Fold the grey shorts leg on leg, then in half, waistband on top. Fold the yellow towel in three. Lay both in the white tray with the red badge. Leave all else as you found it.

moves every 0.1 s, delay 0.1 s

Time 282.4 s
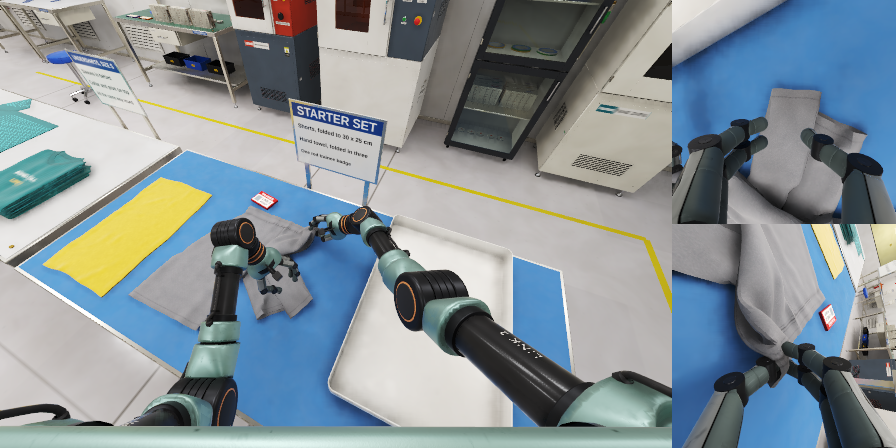C551 R481673385432562539474429566000t500494646i512505647m488505648e539604291 L464669330534594495429522434036t500527645i512474646m488475647e444631255 E500550

L510515487494504501500
L510514487494504501500
L510512489495504500500
L508509490495503500500
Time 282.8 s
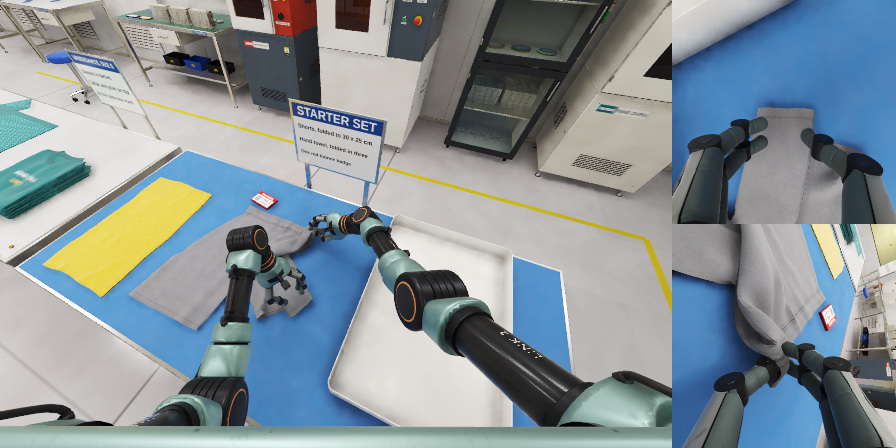C551 R481673385432562539474429565000t500494646i512505647m488505648e539604291 L468676325532593484424515436036t500527645i512474646m488475647e449630255 E500550

L506507491496503500500
L504503495
hold
L500499499
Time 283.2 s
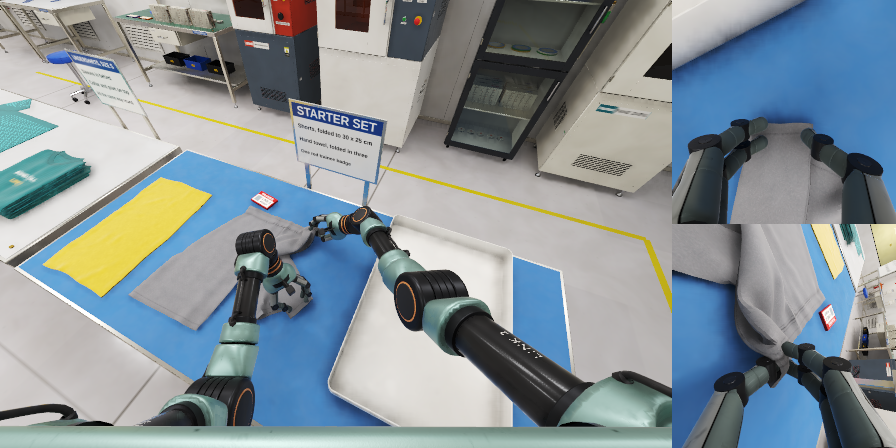C551 R481673385432562539474429566000t500494646i512505647m488505648e539604291 L470679322531593479422512438036t500527645i512474646m488475647e450630255 E500550

hold
hold
L501501498
L501504497
L502505497
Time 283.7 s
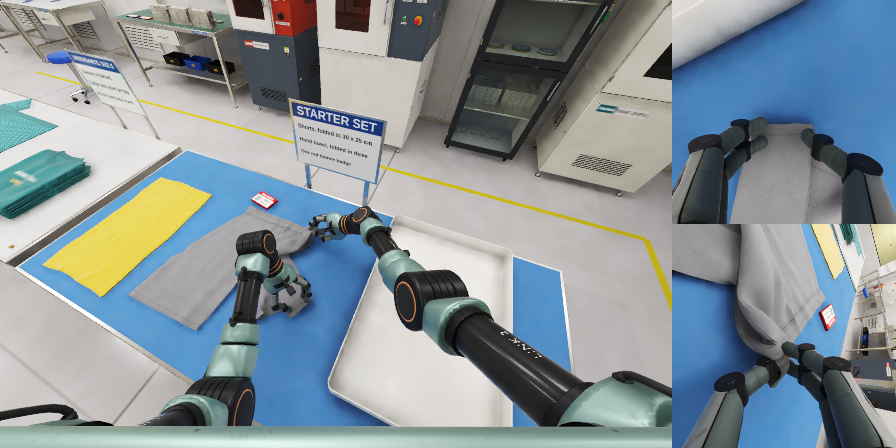C551 R481673385432562539474429566000t500494646i512505647m488505648e539604291 L470679322531593479422512438036t500527645i512474646m488475647e450630254 E500550

L502504498
L501504498
L500505498
L500504499
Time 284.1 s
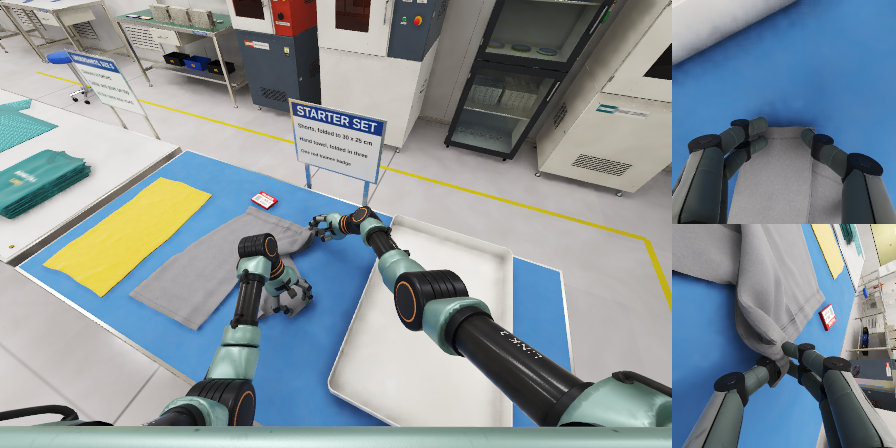C551 R481673385432562539474429566000t500494646i512505647m488505648e539604291 L471682321531593479422512438036t500527645i512474646m488475647e450630254 E500550

L500503499
L500502499
L501502499
L501503499
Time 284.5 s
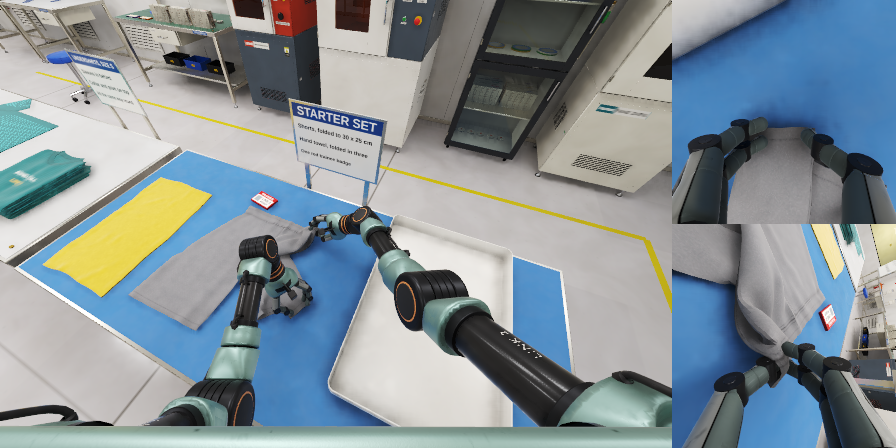C551 R481673385432562539474429566000t500494646i512505647m488505648e539604291 L471684321531593479422512438036t500527645i512474646m488475647e450630254 E500550

L500502499
L500502499
L500503499
L500503499
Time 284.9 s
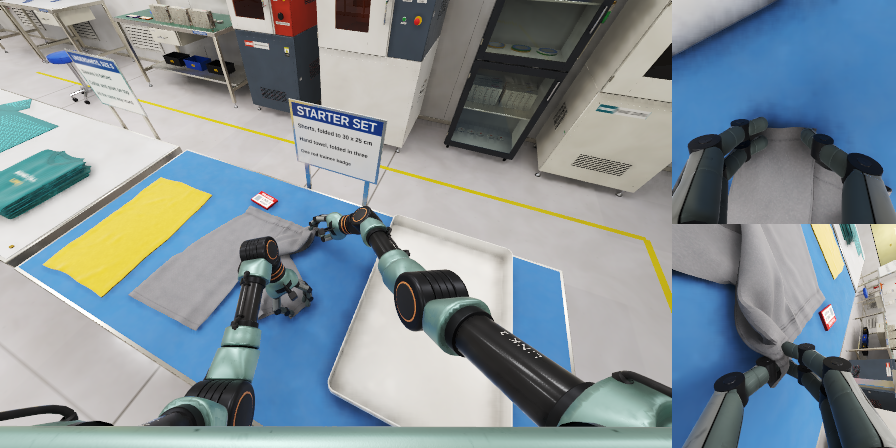C551 R481673385432562539474429565000t500494646i512505647m488505648e539604291 L471685321531593479422512438036t500527645i512474646m488475647e450630254 E500550

L500502499m500499500
L500499499
hold
hold
hold
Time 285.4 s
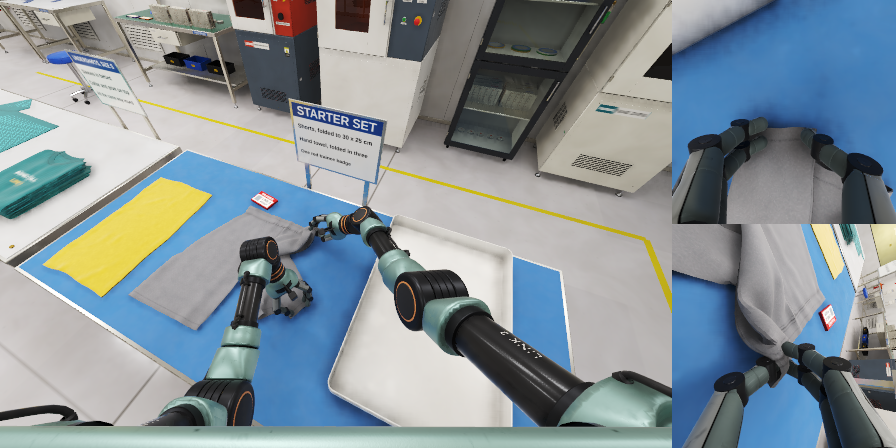C551 R481673385432562539474429565000t500494646i512505647m488505648e539604291 L471685321531593479422512438036t500527645i512474646m488474646e450630254 E500550

hold
Lm500499501
hold
L501501499
hold
L501501498
L501502498
hold
Lt500499500m500501500
L501502499500500499500t500493498i500505499m500506498
L502502499t500486496i500510498m500511497
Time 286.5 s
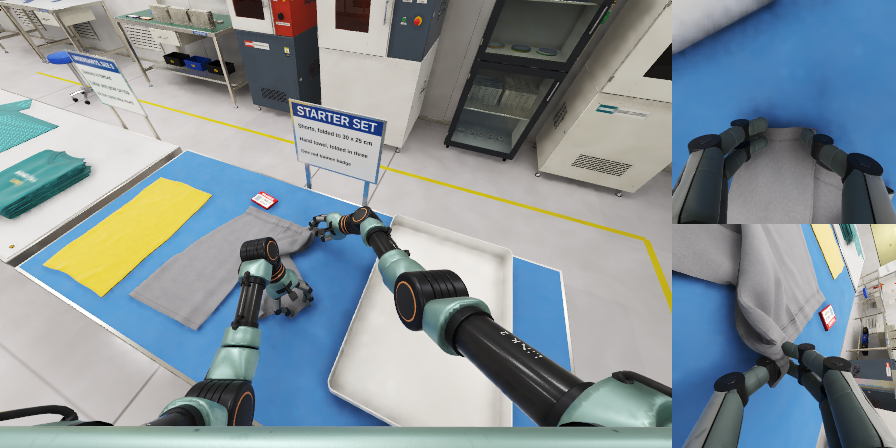C551 R481673386432562539474429565000t500494646i512505647m488505648e539604292 L471685321532593479422513438035t500527645i512475646m488475646e450630254 E500550

L501502499501500499500t500479492i500516495m500517495
L501501499501500499500t500482494i500515496m500516496
L501501499501500499500i500511497m500512497
L501501499501500498500t500494499i500507499m500508499
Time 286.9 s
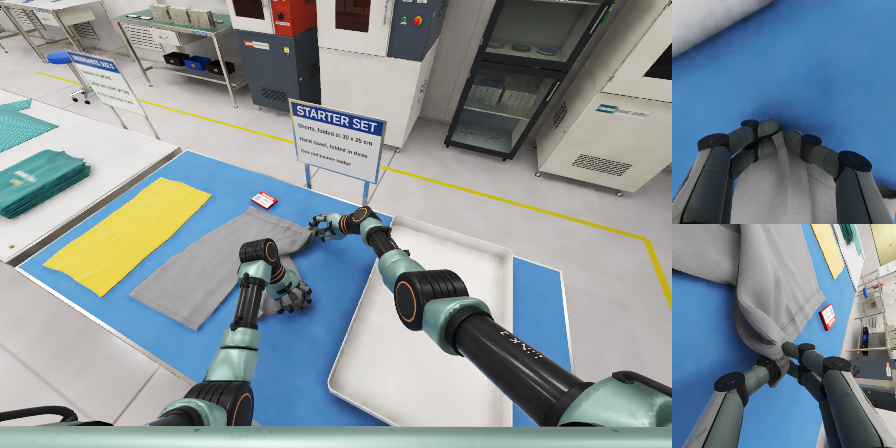C551 R481673386432562539474429565000t500494646i512505647m488505648e538604291 L472686322533592481423515438000t500507639i512490642m488489642e450631253 E500550

L501502499501500498500t500498501i500503500m500506500
L501502499501500499500t500499501i500501501m500504500
L501502499501500499500t500501502i500499502m500503501
L502502499501500498500t500499501i500500501m500504500
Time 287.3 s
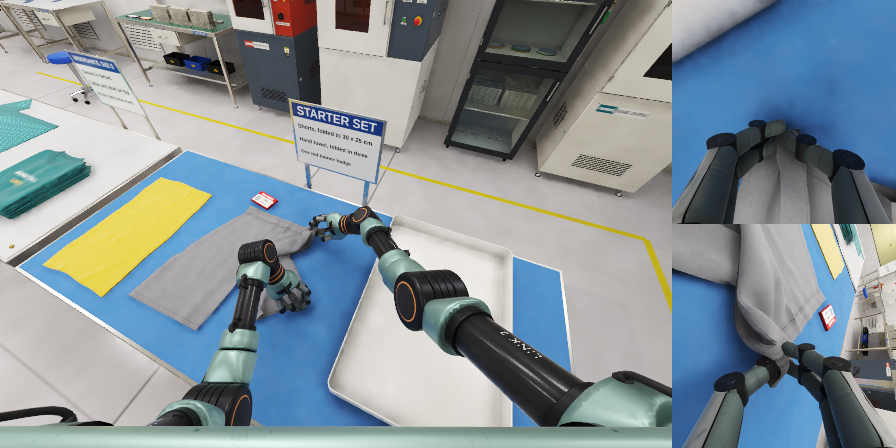C551 R481673386432562539474429565000t500494646i512505647m488505648e539604292 L472686322535592483423518439000t500506640i512494642m488491643e449631252 E500550

L502502500501500498500
L501502500501500498500t500493498i500505499m500507499
L501502499
L502502499501500499500t500489495i500507498m500510497
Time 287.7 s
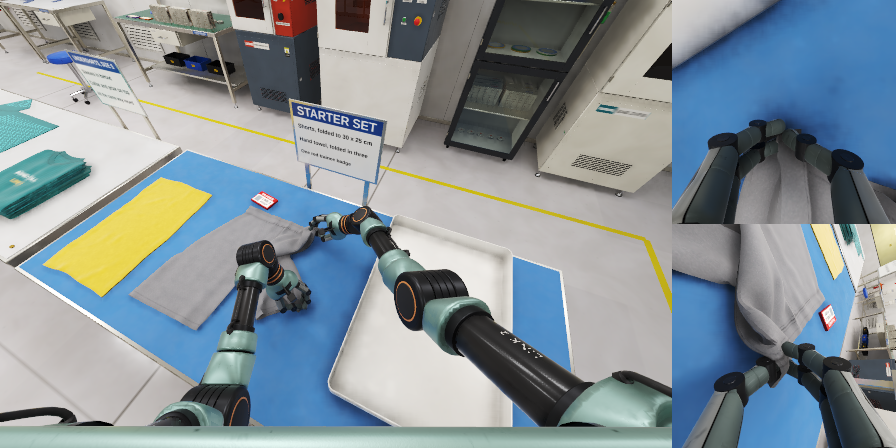C551 R481673386432562539474429565000t500494646i512505647m488505648e539604292 L472686323538591484423522439000t500506641i512495643m488492644e448631252 E500550

L502502500501500498500t500488494i500507497m500511496
L502501500501500498500t500487494i500507497m500512496
L501501499501500498500i500507497m500513495
L501502499
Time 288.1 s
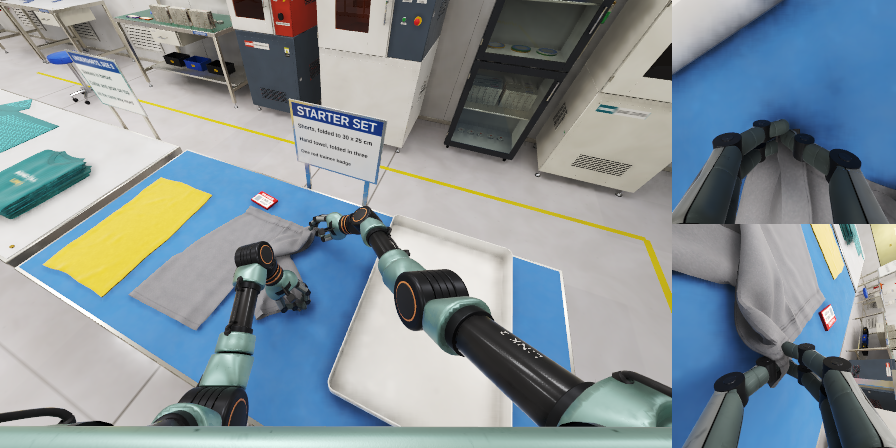C551 R481673386432562539474429565000t500494646i512505647m488505648e539604292 L473685323540591486424524440000t500505641i512497642m488492644e448631251 E500550

Lt500487493i500507497m500514494
hold
hold
L501502499
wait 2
L500496498
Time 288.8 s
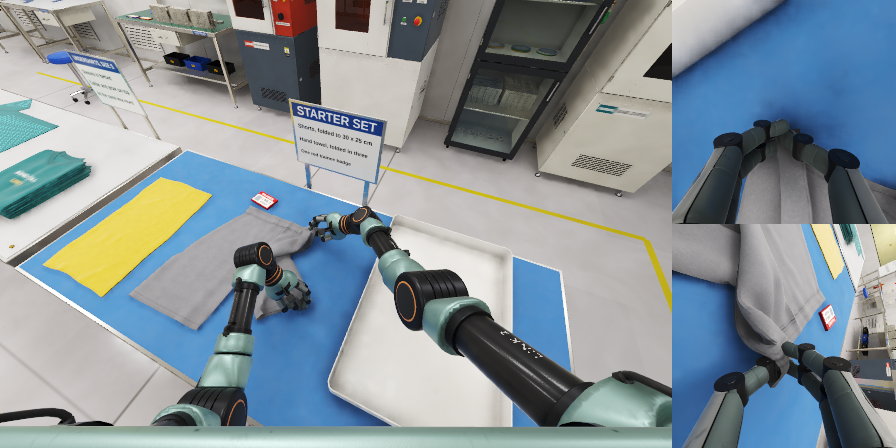C551 R481673386432562539474429565000t500494646i512505647m488505648e539604292 L473685323541590487424526440000t500504642i512498643m488492644e447631251 E500550

R500498499 L499490497
R500497499 L499485497i500508496
L498482497
R500497497 L498482496m500514494
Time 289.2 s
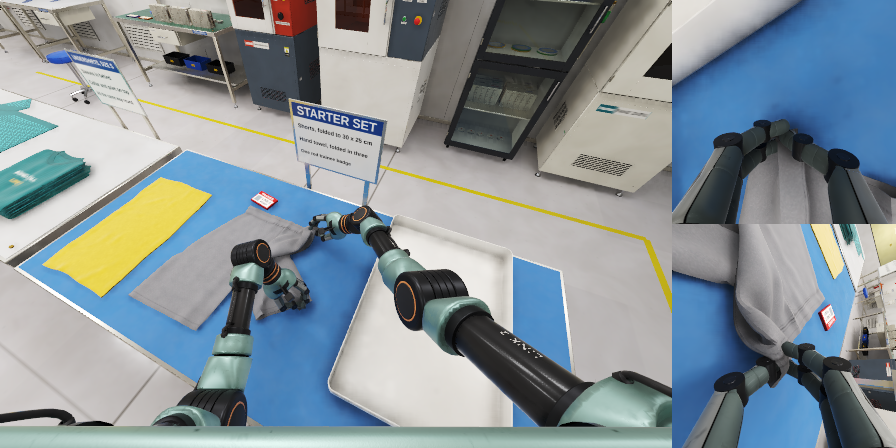C551 R481673386432562539474429566000t500494646i512505647m488505648e539604291 L472680322541590486424525440000t500504642i512498643m488493645e447632250 E500550

R500496498 L497483496
L496484496501501499500
R500496499 L494485495502501498500t500487493
L494486494503502497500
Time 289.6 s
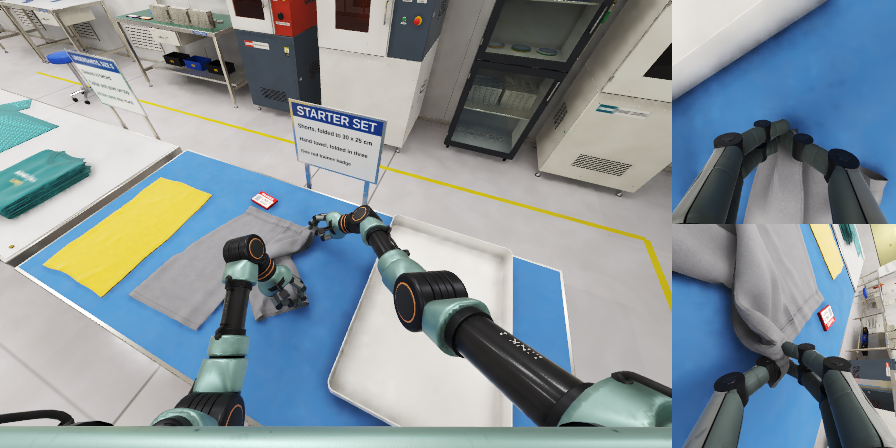C551 R481672386432562539474429565000t500494646i512505647m488505648e538605291 L470673320542590488424527441000t500504642i512498643m488493645e446632248 E500550

R500497498 L493486494504503496500
R500496498500499499500 L492486493506504495500
R500496499 L491486492506504495500m500514494
R499495499 L491487492506505494500t500486493
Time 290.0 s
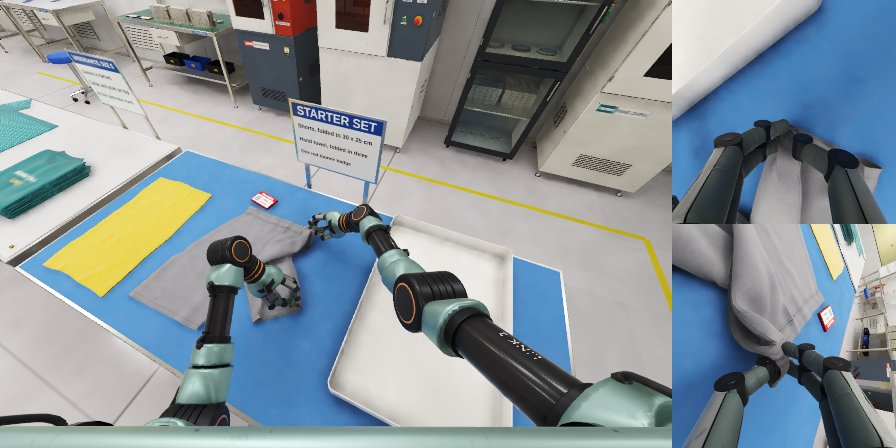C551 R480671386432562539473429565000t500494646i512505647m488505648e538604291 L467667318547588492423537447000t500504642i512498643m488493645e439633244 E500550

R500496498499500500500 L491487492507505494500
R500497498 L490486491506505494500m500515493
R500496499 L491486491505505494500t500486492i500509496
L494491494503504496500
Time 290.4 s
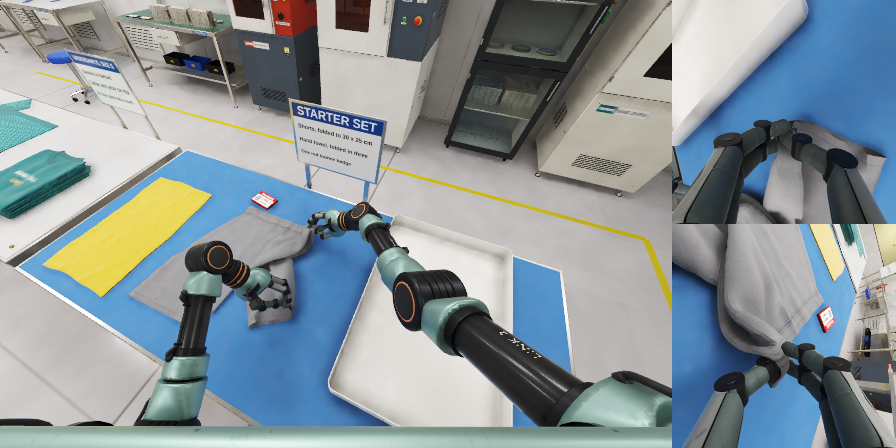C551 R480670386432563538473430566000t500494646i512505647m488505648e538604291 L463662315555584496423548457000t500504642i512498643m488493645e428633240 E500550

hold
hold
hold
hold
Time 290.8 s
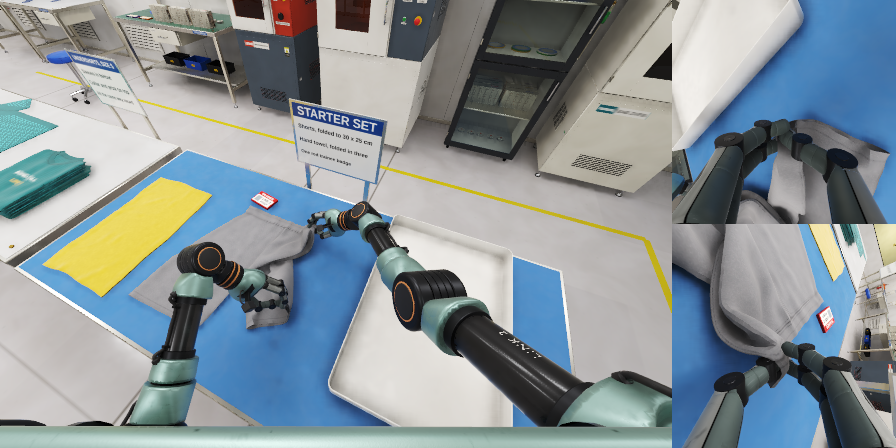C551 R480670386432563538473430566000t500494646i512505647m488505648e538604291 L462661314556583496423549459000t500504642i512498643m488493645e426632240 E500550

hold
R502498498
hold
R502498498
hold
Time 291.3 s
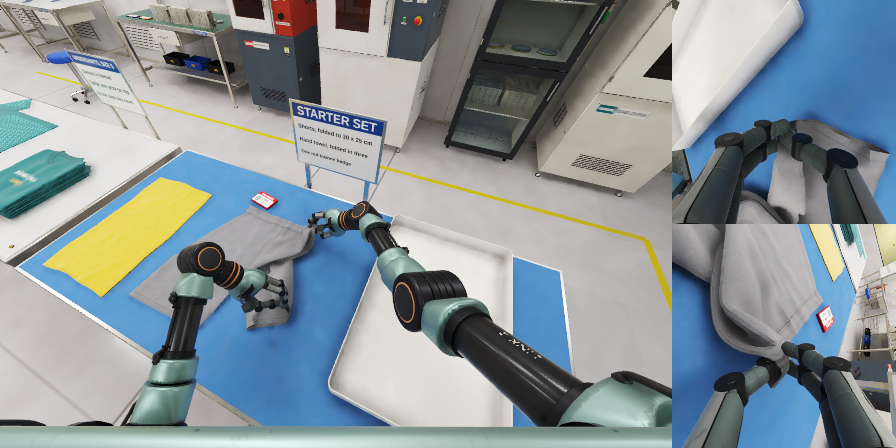C551 R480670386432563538473430566000t500494646i512505647m488505648e538605291 L463661314556583496423549458000t500504642i512498643m488493645e426632240 E500550

hold
hold
hold
L499496498500501499500
R500497498 L497493496501503498500
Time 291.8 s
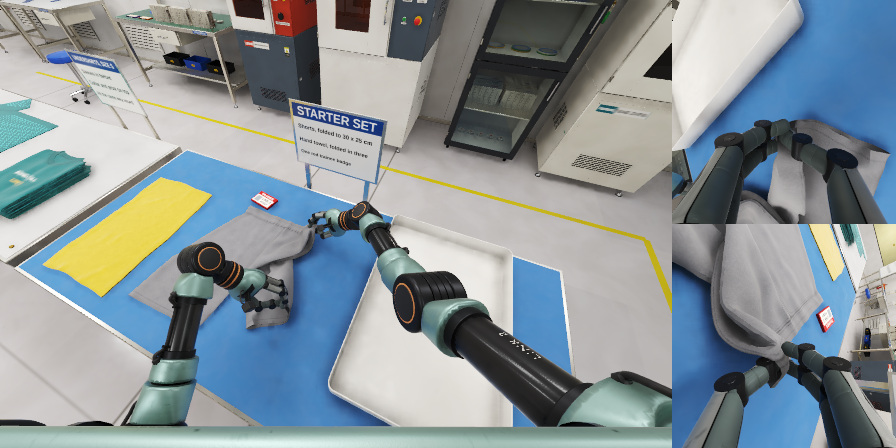C551 R480670386432563538473430566000t500494646i512505647m488505648e538605291 L462661314556583495424550459000t500504642i512498643m488493645e425632240 E500550

L496490494501504498500
R500497498 L495488493501504498500
R500496499 L494487493501505497500
R500496499 L493487492501506496500
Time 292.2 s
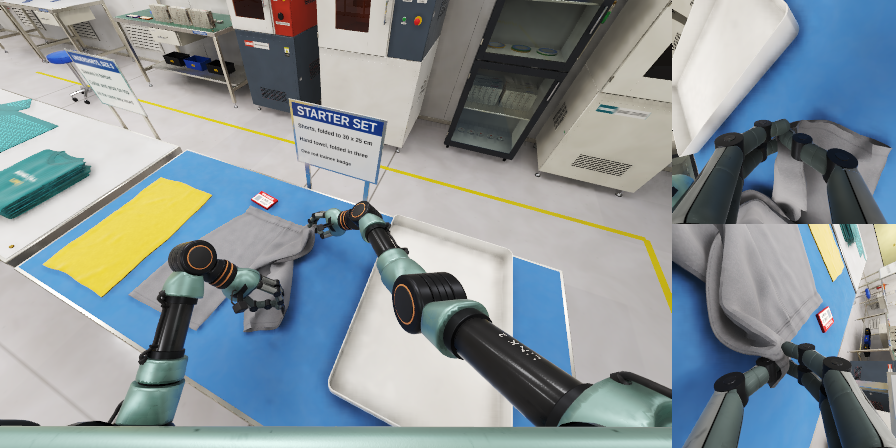C551 R480669386432563538472430566000t500494646i512505647m488505648e538605291 L460656312559581493423553465000t500504642i512498643m488493645e419631240 E500550

R500496499 L491485492501506495500
R500496499 L490484491501506495500
R500496499 L490484491501506495500
R500496499500499499500 L490484491501506495500
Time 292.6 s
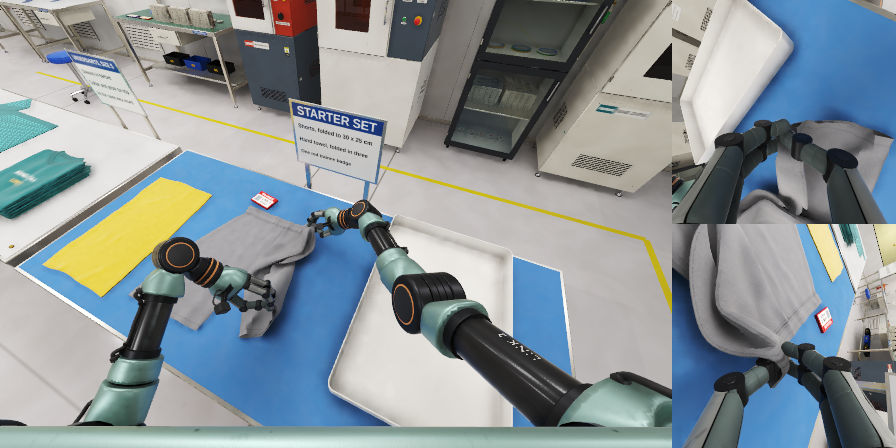C551 R480668386432563538473430566000t500494646i512505647m488505648e538605291 L456650308563576488424559472000t500504642i512498643m488493645e408627239 E500550

R500496499 L489485491501506495500
R500496499 L488485491501507494500
R500496499 L487484491501507494500
L487485491501506494500
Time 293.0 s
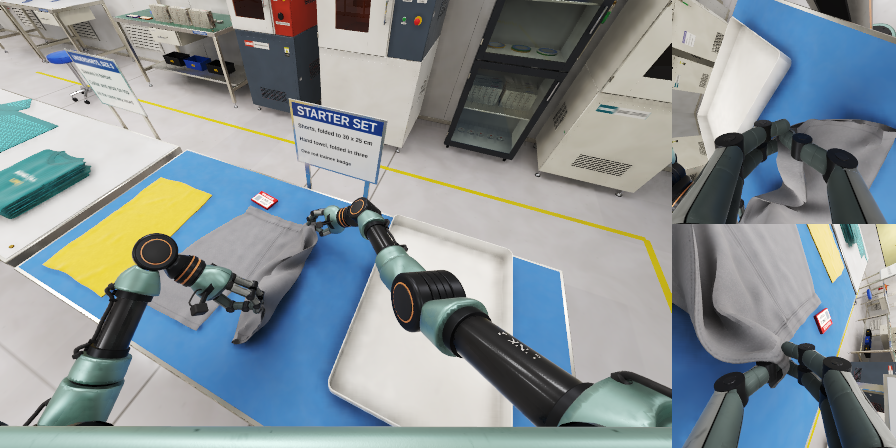C551 R479667387432563537471430566000t500494646i512505647m488505648e537604291 L451643305568571483427565481000t500504642i512498643m488493645e396621239 E500550

R501496499 L487486491500505495500
R501496499 L486486491500505495500
R500496499499500500500 L486487492501505494500
R500496499 L485488493501505494500
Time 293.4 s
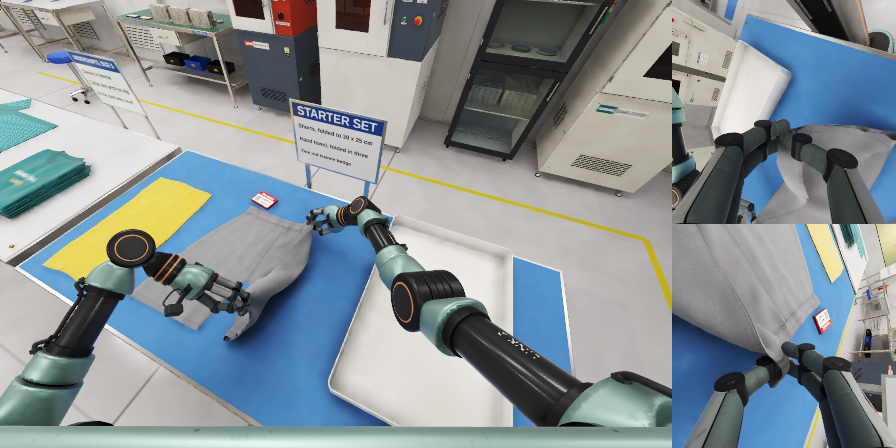C551 R479666387432564537471431566000t500494646i512505647m488505648e537604292 L444637302572566478431571487000t500504642i512498643m488493645e385612238 E500550

R500496498 L486489493500505495500
R501496498 L487489493500505495500
R501497499 L488490494500504495500
R501497499 L489492495500503496500
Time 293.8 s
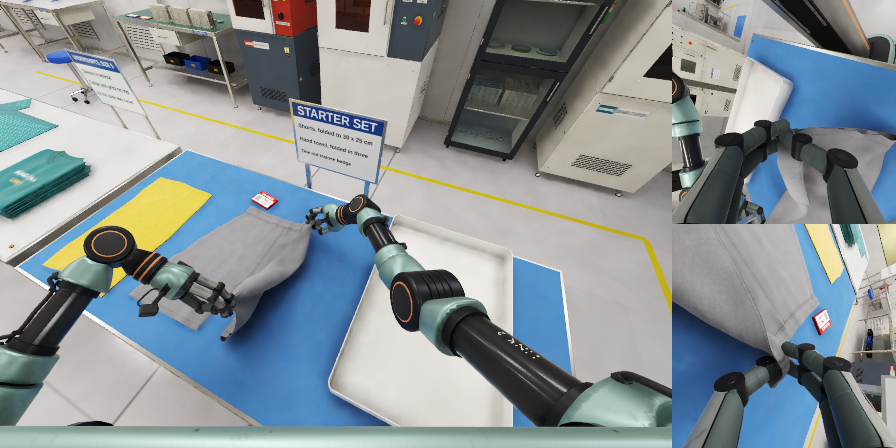C551 R479666387432564537471431567000t500494646i512505647m488505648e537604291 L438633299575560473436576491000t500504642i512498643m488493645e378605237 E500550

R501497499 L490493495500503497500
L493494496500502498500
L496496497
R501497498 L499498498501500499500
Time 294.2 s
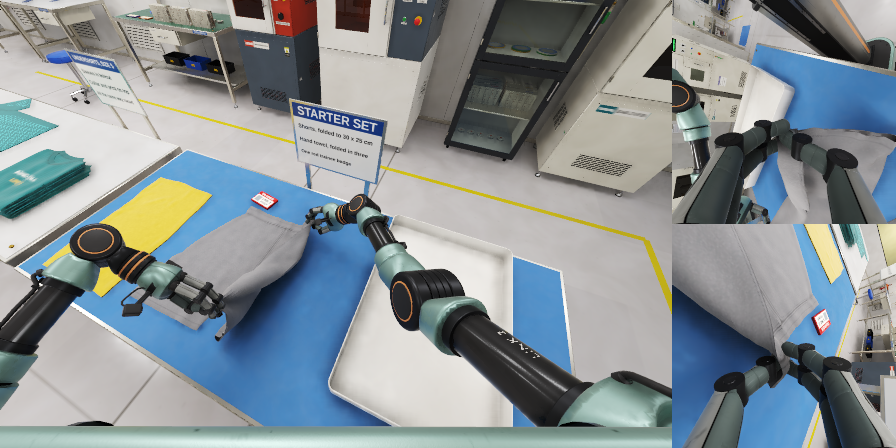C551 R479665387432564537471431567000t500494646i512505647m488505648e537604291 L435631298577557471438578493000t500504642i512498643m488493645e375601237 E500550

hold
R501498498500499500500 L501499498500500500500
hold
hold
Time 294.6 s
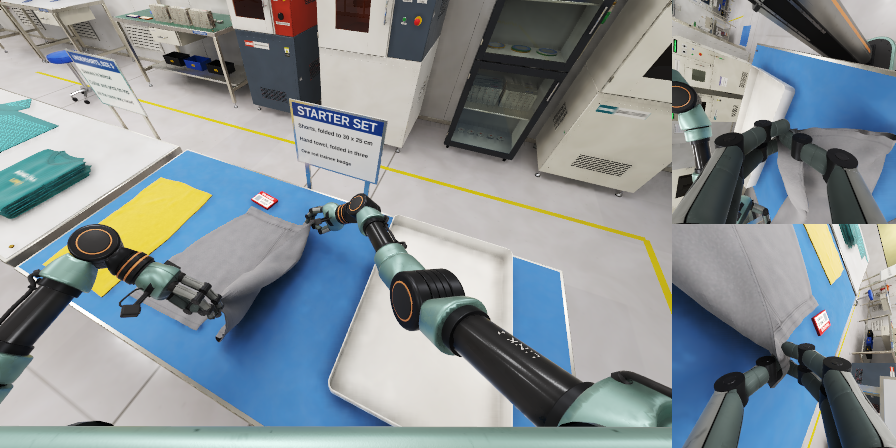C551 R479665387432564536470431566000t500494646i512505647m488505648e537603292 L435631298577557471439579493000t500504642i512498643m488493645e374600237 E500550

hold
hold
L502498498
L503499498
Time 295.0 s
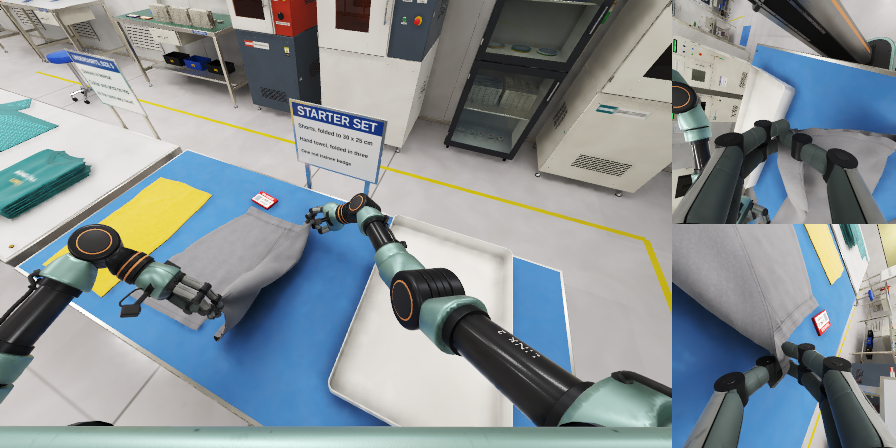C551 R479665387432564536470431566000t500494646i512505647m488505648e537603292 L435631298577557471439579493000t500504642i512498643m488493645e374600237 E500550

L502499498
hold
hold
hold
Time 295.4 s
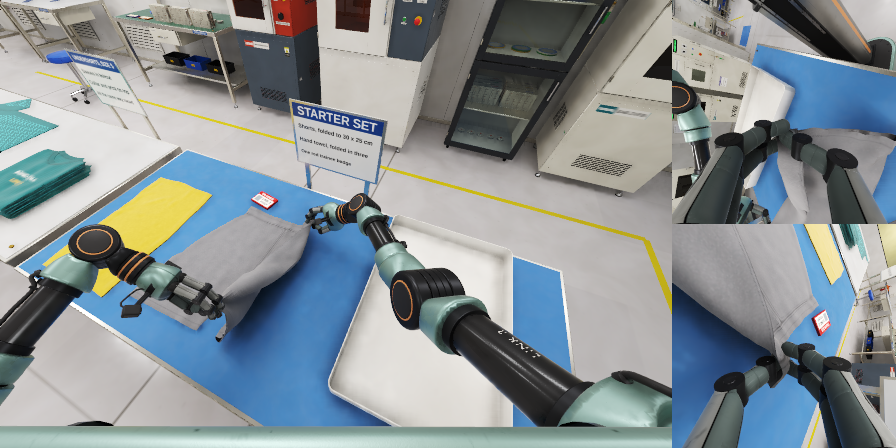C551 R479665387432564536470431566000t500494646i512505647m488505648e537603292 L435631298577557471439579493000t500504642i512498643m488493645e374601236 E500550

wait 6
B501502500
B504509500
B510522500
B517536500
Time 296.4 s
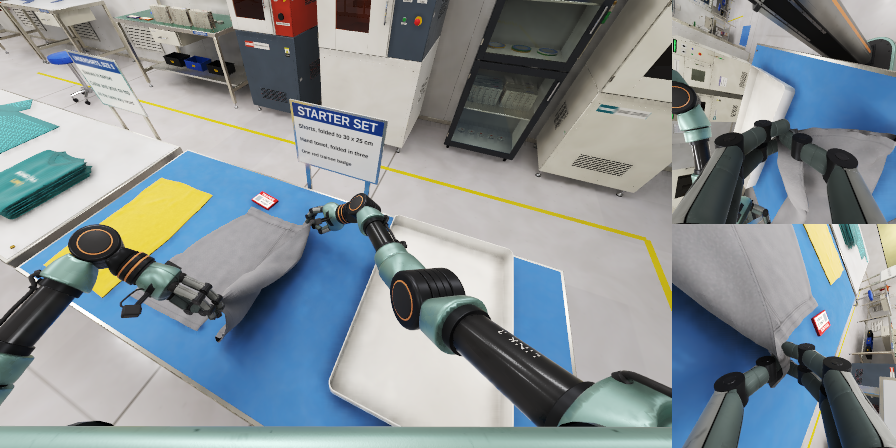C550 R478665387432564536471431566000t500494646i512505647m488505648e534603293 L434631298577558471438579493000t500504642i512498643m488493645e371601238 E500550

B522546500
B524551500
B525553500
B523550500
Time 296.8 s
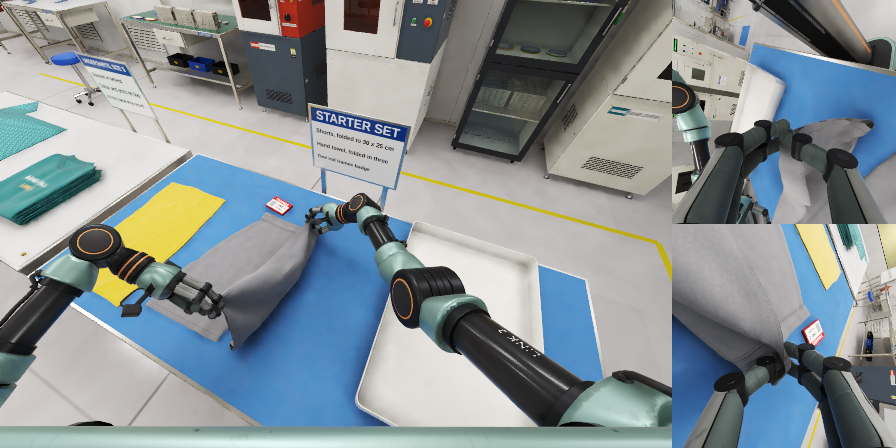C551 R479665387432564536470431566000t500494646i512505647m488505648e535603293 L435631298577557471439579493000t500504642i512498643m488493645e372601238 E500550

B520542500
B514530500
B508517500
hold
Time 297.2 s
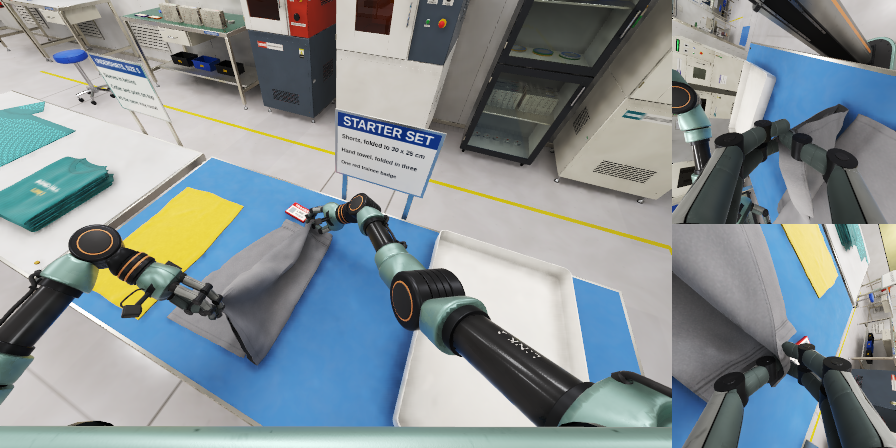C551 R480665387433564536470431566000t500494646i512505647m488505648e539604291 L436631297577557471439579493000t500504642i512498643m488493645e376600236 E500550

hold
hold
hold
hold
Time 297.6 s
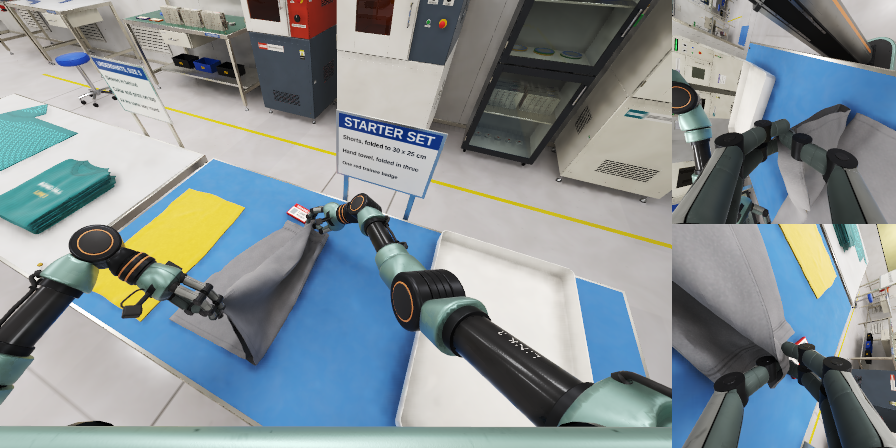C550 R479665387432564536471431566000t500494646i512505647m488505648e536604292 L435631298577558471439579493000t500504642i512498643m488493645e373601237 E500550

hold
hold
hold
R503498498
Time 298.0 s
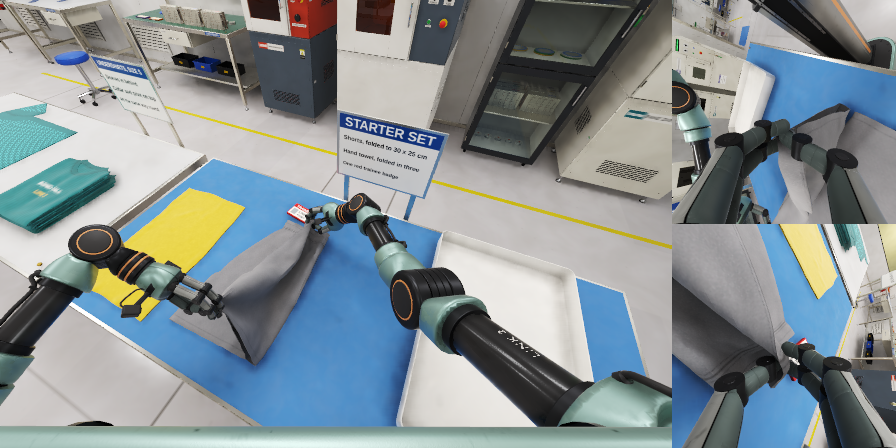C551 R479665387432564536470431566000t500494646i512505647m488505648e538603291 L435631298577557471439579493000t500504642i512498643m488493645e375601236 E500550

hold
hold
hold
hold
